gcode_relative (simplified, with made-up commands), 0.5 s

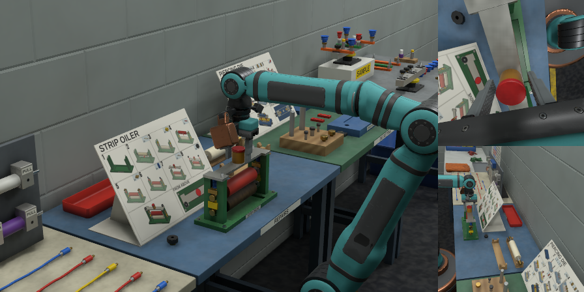R 362 -80 994, 0 0 -100, -97 25 0, 56. Base. Camera -169 1783 1724, 28 -90 -34, -95 -30 0

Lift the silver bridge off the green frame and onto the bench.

G91 G1 X0.2 Y0.0 Z-5.2
